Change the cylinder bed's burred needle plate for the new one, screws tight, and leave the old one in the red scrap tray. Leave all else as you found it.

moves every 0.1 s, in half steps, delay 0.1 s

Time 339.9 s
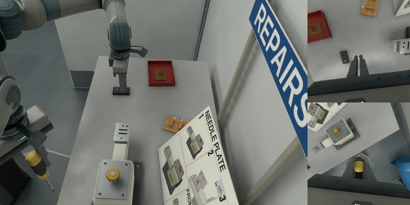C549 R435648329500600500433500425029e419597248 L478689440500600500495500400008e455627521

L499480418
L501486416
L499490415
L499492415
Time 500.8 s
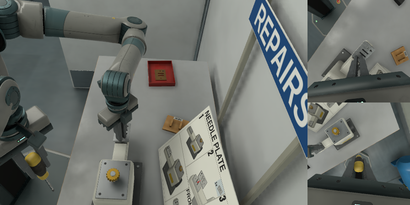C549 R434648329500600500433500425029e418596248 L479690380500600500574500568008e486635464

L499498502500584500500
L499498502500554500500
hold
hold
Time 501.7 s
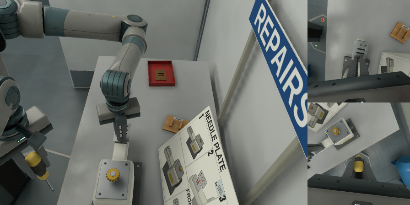C549 R434648329500600500433500425029e418596248 L479690381500600500596500528008e486633464

hold
hold
L497498501500484500500
L497498501500466500500
L497498501500442500500
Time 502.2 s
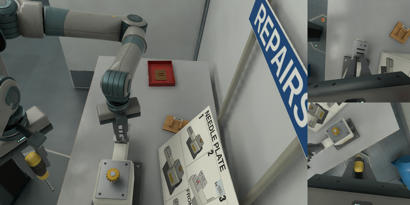C549 R434648329500600500433500425029e418596248 L479690381500600500595500530015e486633464

L497498501498422499500
L497498501498402499500
L497500501500388500500e502492501
L500500500500378500500
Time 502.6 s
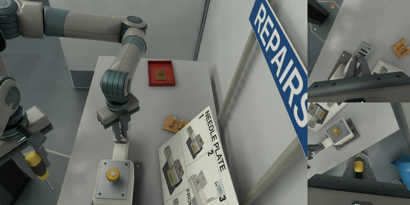C549 R434648329500600500433500425029e418596248 L479690381500600500575500566015e486635464

L500500500501372498500
L498498499500368500500
L498498499500366500500
L498498499500364500500
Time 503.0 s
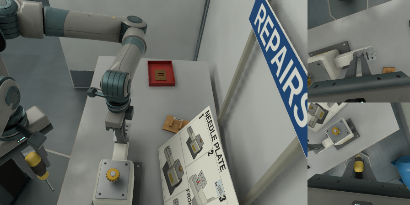C549 R434648329500600500433500425029e418596248 L479690380500600500510500599015e486634464

L498500499500366500500e499506497
L498500499500370500500e504482498
L500498500501374498500
L499498502501386498500
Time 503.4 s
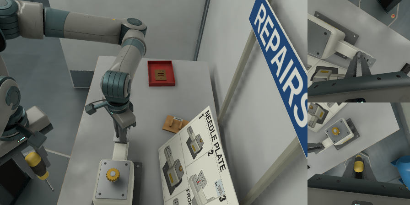C549 R434648329500600500433500425029e418596248 L479690380500600500436500577015e486635464

L498498503500398500500
L498498503500414500500
L499498502500432500500
L499498502500456500500
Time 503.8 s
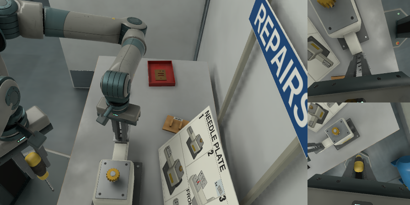C549 R434648329500600500433500425029e418596248 L480690380500600500404500530015e486635464

hold
hold
hold
hold
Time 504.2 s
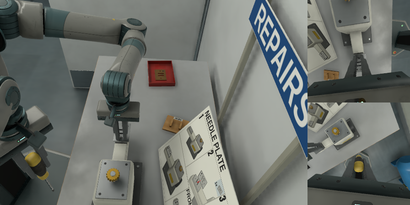C549 R434648329500600500433500425029e418596248 L480690380500600500400500505015e485636463

L497498501500500500494
hold
hold
L500498500500500500497
hold
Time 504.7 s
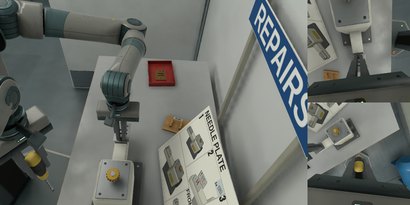C549 R434648329500600500433500425029e418596248 L479690380500600501400500505009e485636463

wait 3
L497498501
hold
hold
L497498501498502499500
L499498502498514499500
L499498502500526500500
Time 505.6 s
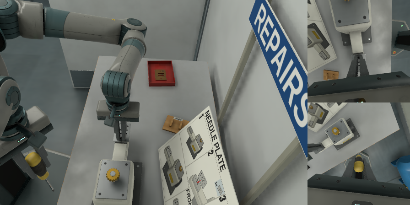C549 R435648329500600500433500425029e418596248 L479690380500600501400500505008e485636463

L497498501500534500500
L497498501500538500500
L498498499500538500500
L498498499500538500500
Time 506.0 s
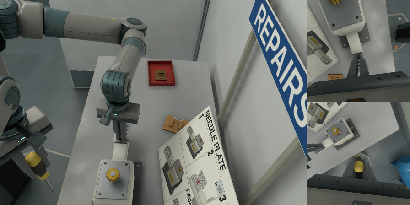C549 R434648329500600500433500425029e418596248 L479690380500600500402500522008e486636464

L497498501500538500500
L499498502500540500500
L499498502500540500500
L499498502500538500500
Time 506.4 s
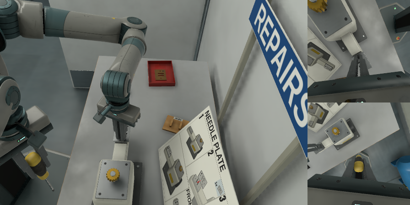C549 R434648329500600500433500425029e419596248 L479690380500600500409500541008e486635464

L497498501500538500500
L497498501500538500500
L497498501500538500500
L497498501500538500500
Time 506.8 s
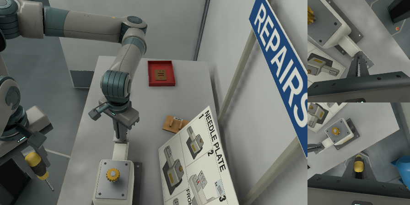C549 R434648329500600500433500425029e418596248 L479690380500600500423500564008e486634464

L497498501500538500500
L497498501500540500500
L497498501500540500500
L497498501500536500500
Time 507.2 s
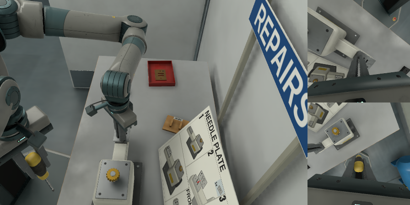C549 R434648329500600500433500425029e418596248 L479690380500600501437500578008e486633464

L497498501500526500500
hold
hold
hold
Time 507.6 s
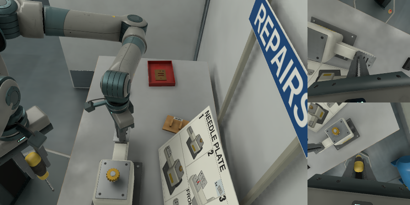C549 R434648329500600500433500425029e418596248 L479690380500600501454500589008e486633464

hold
L497498501500516500500
L497498501500548500500
L497498501500576500500
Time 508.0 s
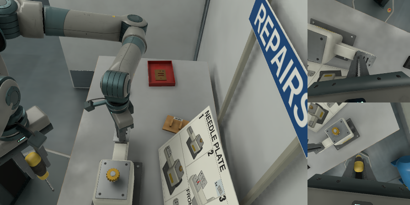C549 R434648329500600500433500425029e418596248 L479690380500600501459500591008e486633464

L499498502500592500500
L499498502500596500500
L499498502500596500500
L497498501500596500500
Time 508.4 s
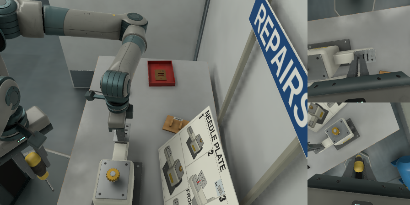C549 R434648329500600500433500425029e418596248 L479690380501600500511500599008e486631464

L497498501500596500500
L497498501500598500500
L497498501502598501500
L499498502502598501500
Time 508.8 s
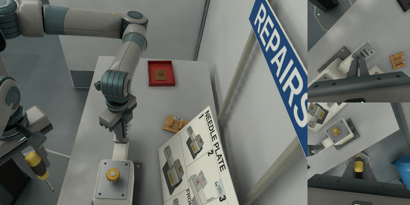C549 R434648329500600500433500425029e418596248 L479690380501600500558500582008e487629464

L499498502500596500500
L499498502500580500500
L499498502500548500500
hold
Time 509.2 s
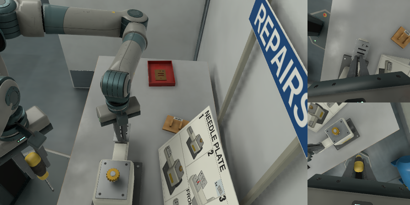C549 R434648329500600500433500425029e418596248 L479690380500600500594500534008e487628464

L499498502500506500500
hold
hold
L499498502500500500507
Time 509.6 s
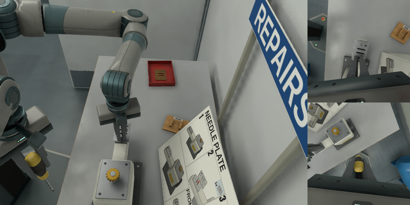C549 R434648329500600500433500425029e418596248 L479690380500600500596500529008e487628464

hold
hold
hold
L497498501500478500500
L496498499500438500500
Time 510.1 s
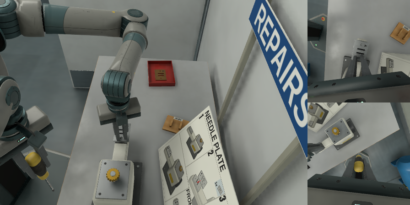C549 R434648329500600500433500425029e418596248 L479690381500600500596500529015e487628465

L496498499500402500500
L498500499500382500500
L500498500500376500500
L500498500501376498500
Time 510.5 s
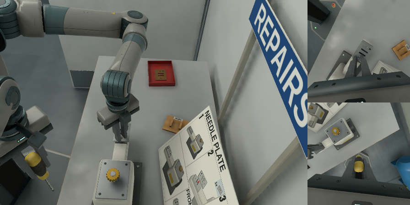C549 R434648329500600500433500425029e418596248 L479690380500600500572500570015e487629464

L497498501501376498500
L496500502501376498500
L497498501498374499500
L499498502498374499500
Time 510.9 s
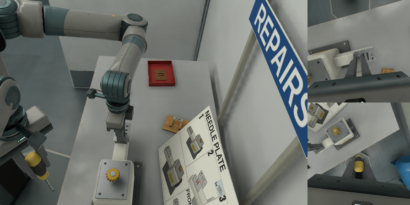C549 R434648329500600500433500425029e418596248 L479690380500600500506500600015e486632464

L499498502500374500500
L499498502500374500500
L497498501500374500500
L497500501500376500500
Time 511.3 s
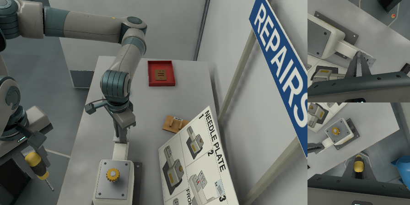C549 R434648329500600500433500425029e418596248 L479690380500600500436500577015e486635464

L497500501500376500500
L499498502500376500500
L499498502500376500500
L499498502500404500500
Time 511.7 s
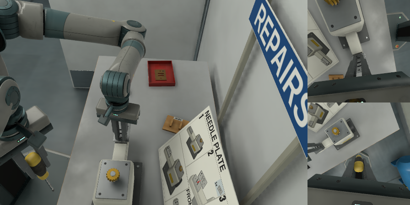C549 R434648329500600500433500425029e418596248 L479690380500600500401500513015e485639463

L497498501500444500500
L498498499
hold
hold
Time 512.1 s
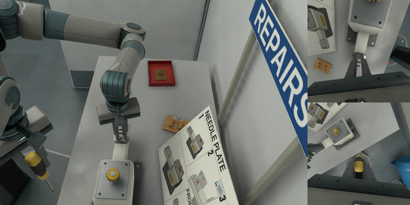C549 R434648329500600500433500425029e418596248 L479690380500600500404500471015e484641463

hold
L499498502500500500494
hold
L499498502500500500497
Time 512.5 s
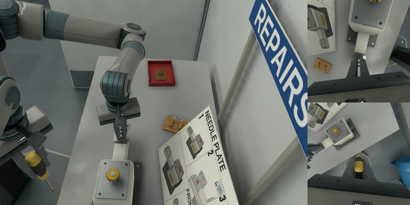C549 R434648329500600500433500425029e418596248 L480690380500600500404500470008e484641463

hold
hold
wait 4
L499498502501510498500
L499498502501540498500
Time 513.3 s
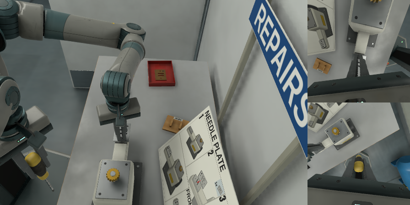C549 R434648329500600500433500425029e418596248 L480690380500600500404500471008e484641463

L497498501501570498500
L497498501500590500500
L497498501500598500500
L497498501500600500500
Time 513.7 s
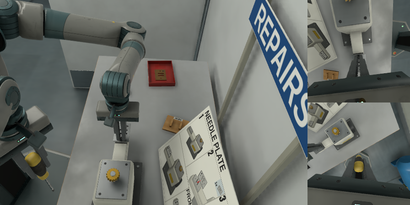C549 R434648329500600500433500425029e418596248 L479690380500600500401500511008e485639463

L497498501500600500500
L499498502500600500500
L499498502500600500500
L499498502500600500500
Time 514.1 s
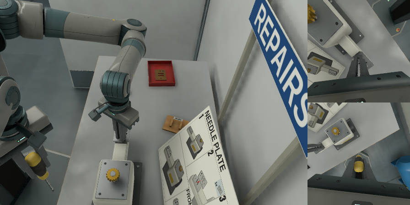C549 R434648329500600500433500425029e418596248 L479690380500600500424500565008e485637463

L499498502500600500500
L497498501500600500500
L497498501500600500500
L497498501500600500500
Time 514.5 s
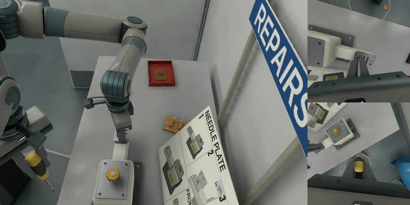C549 R434648329500600500433500425029e418596248 L479690380500600500473500596008e486635464

L499498502498600499500
L497498501500480500500
hold
L497498501
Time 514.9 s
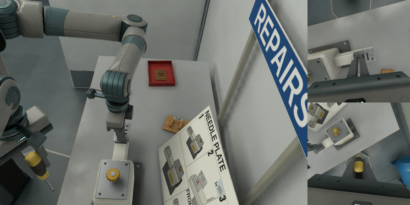C549 R434648329500600500433500425029e418596248 L479690380500600500506500600008e486633464

hold
hold
L497498501500502500507
hold
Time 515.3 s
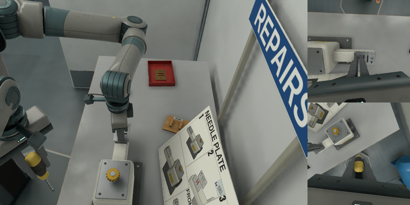C549 R434648329500600500433500425029e418596248 L479690380500600501487499599008e486634464

hold
hold
hold
L499498502500490500500
L499498502500454500500
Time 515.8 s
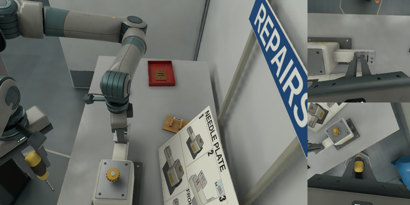C549 R434648329500600500433500425029e418596248 L479690380500600501488499599015e486634464

L499498502500418500500
L499498502500394500500
L499500502500398500500
L499500502500430500500
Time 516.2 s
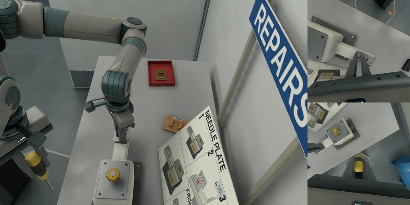C549 R434648329500600500433500425029e418596248 L479690380499600500445499583015e486635464

hold
hold
L498498499
hold
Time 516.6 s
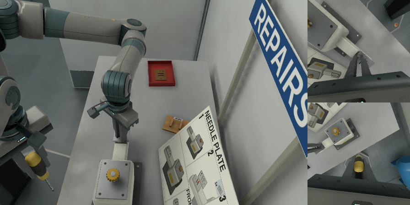C549 R434648329500600500433500425029e418596248 L479690380499600500427499569015e485637464

hold
hold
L499498502501500498485
hold
hold
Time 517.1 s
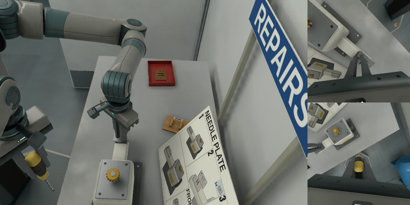C549 R434648329500600500433500425029e418596248 L479690380499600500427499569014e485637463

hold
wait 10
L497498501500502500500
L497498501500510500500
L497498501500520500500
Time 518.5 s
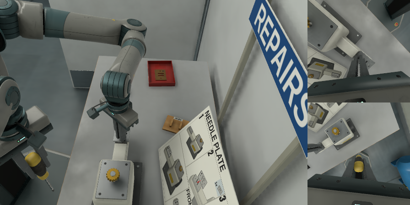C549 R434648329500600500433500425029e418596248 L479690380500600501428499569008e485637463

L497498501500526500500
L497498501500528500500
L497498501500528500500
L497498501500526500500
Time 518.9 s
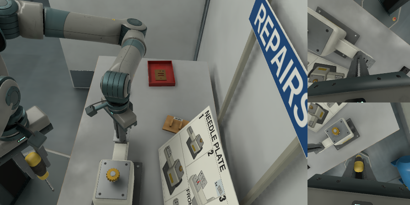C549 R434648329500600500433500425029e418596248 L479690380500600501439499579008e485636463

L497498501499526502500
L497498501499528502500
L497498501500528500500
L499498502500528500500
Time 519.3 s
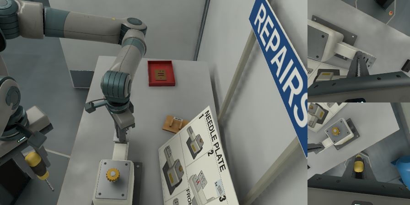C549 R434648329500600500433500425029e418596248 L479690380500600500450499587008e486636464

L499498502500528500500
L499498502500526500500
L499498502500526500500
L499498502500526500500
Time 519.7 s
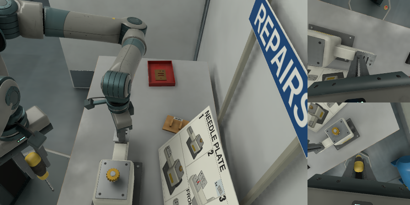C549 R434648329500600500433500425029e418596248 L479690380500600501467499594008e486635464

L497498501500528500500
L497498501500528500500
L497498501500528500500
L497498501500528500500
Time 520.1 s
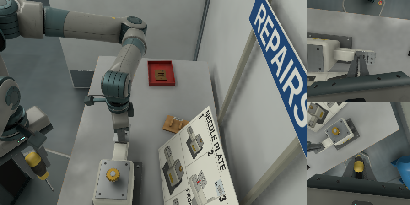C549 R434648329500600500433500425029e418596248 L479690380500600501483499599008e486635464

L499498502500526500500
L499498502500526500500
L499498502498528499500
L497498501498528499500
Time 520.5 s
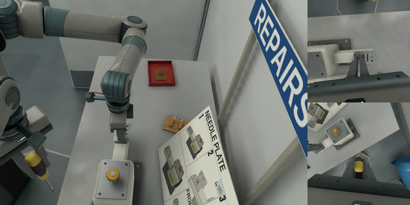C549 R434648329500600500433500425029e418596248 L479690380500600501499499600008e486634464

L497498501500528500500
L497498501500524500500
L499498502500516500500
hold
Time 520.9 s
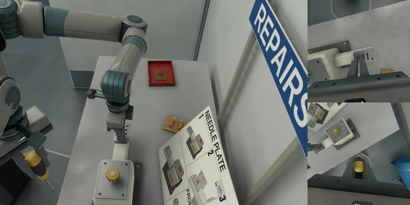C549 R434648329500600500433500425029e418596248 L479690380500600500513500599008e486633464

hold
hold
hold
L499498502500524500500
L499498502500556500500
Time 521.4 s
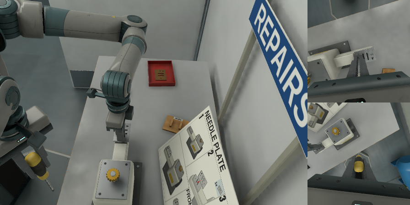C549 R434648329500600500433500425029e418596248 L479690380500600500517500599008e486633464

L499498502501584498500
L497498501501596498500
L497498501501600498500
L497498501500600500500
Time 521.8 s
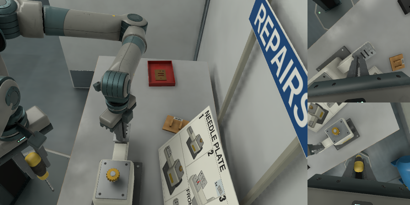C549 R434648329500600500433500425029e418596248 L479690380500600500554499584008e486632464

L497498501500600500500
L497498501500590500500
L497498501502560501500
L497498501500530500500
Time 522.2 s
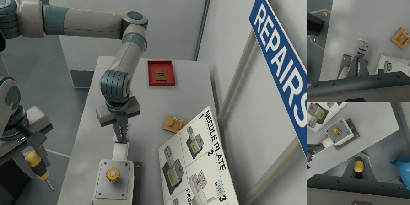C549 R434648329500600500433500425029e419596248 L479690380501600500594499535008e487630464

hold
hold
hold
L497498501500500500514
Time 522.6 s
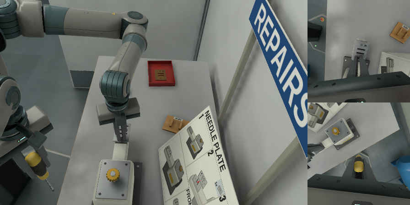C549 R434648329500600500433500425029e418596248 L479690381501600500596499528008e487630464

L497498501500500500507
hold
hold
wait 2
L499498502500488500500
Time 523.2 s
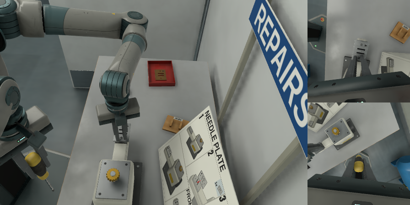C549 R434648329500600500433500425029e418596248 L479690380501600500596499528015e487630464

L499498502500450500500
L499498502500412500500
L499498502500386500500
L497500501500378500500
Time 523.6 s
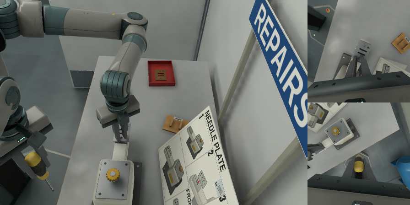C549 R434648329500600500433500425029e418596248 L479690381501600501582499557015e487630464

L498498499500376500500
L500498500501376498500
L499498502501374498500
L497500501501374498500
